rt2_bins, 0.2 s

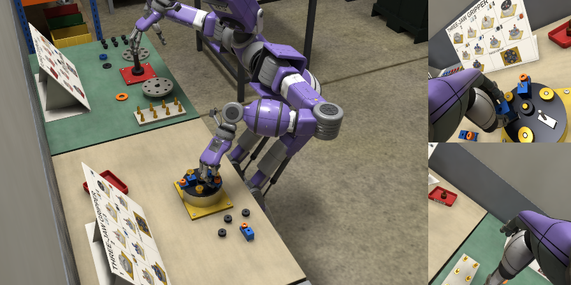R 422 -156 332, 0 0 -100, 100 0 0, 96, tips 15 -12 123, 21 106 124, 4 106 125, -13 107 122. L 427 393 125, 0 0 -100, -89 -46 0, 17, tips 15 -31 124, 25 -63 125, 7 -63 125, -10 -43 56. Base. Camera 888 1447 1211, -32 -70 -64, -90 43 -2

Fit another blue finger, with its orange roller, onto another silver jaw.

0 128 128 128 128 128 128 0 128 128 128 128 128 128 128 128 128 128 128 128 128 128 123 128 128 128 248 128 128 128 128 128 128 128 128 128 128 128 128 128 128 128
